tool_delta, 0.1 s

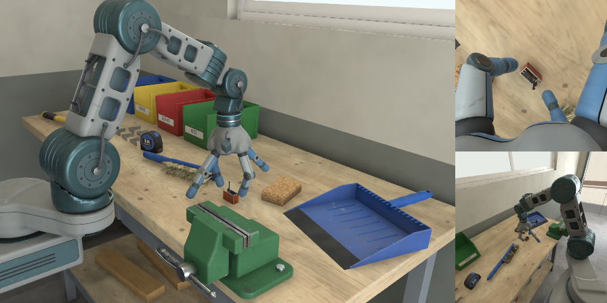R 19 461 980, 5 100 -4, -65 7 76, 64, tips 0 -41 158, 124 0 138, 0 42 157, -124 0 138. Camera 1404, 1 35 94, 100 -2 0

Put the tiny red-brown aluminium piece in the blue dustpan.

R500500506500500500501t500499500i500500500m500500500r500500500
